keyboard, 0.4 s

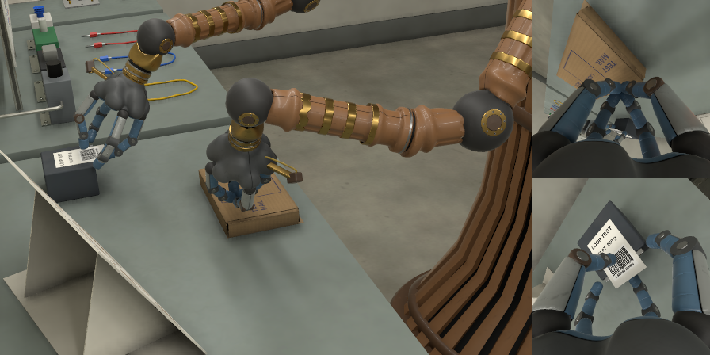R -413 756 1574, -54 82 -18, 78 57 26, 36, tips 0 -25 179, 69 0 183, 0 31 180, -69 0 183. L -89 761 1341, -14 88 44, 27 47 -84, 5, tips 0 12 177, 10 0 177, 0 -13 177, -10 0 177. Base. Camera 847, -2 47 88, 100 4 0

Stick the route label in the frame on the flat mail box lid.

R> x4 middle 0 -3 -1 L> x5
